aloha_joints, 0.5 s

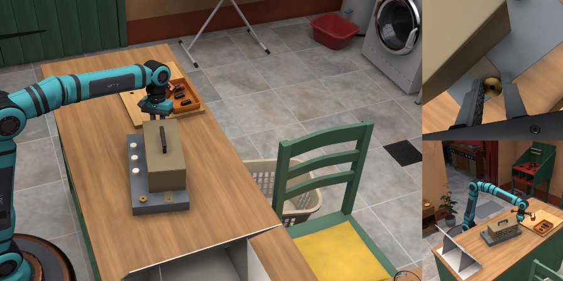R joints -2 10 92 -13 86 -29, 726 -24 72, -12 -23 -97, -56 82 -12, 23. Base. Camera -6 -1228 1312, 47 57 -67, 80 -60 5
[-0.040, 0.168, 1.608, -0.228, 1.499, -0.514, 0.21, 0.000, 0.000, 0.000]

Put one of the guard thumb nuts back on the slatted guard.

[-0.045, 0.166, 1.615, -0.231, 1.492, 0.705, 0.16, 0.000, 0.000, 0.000]
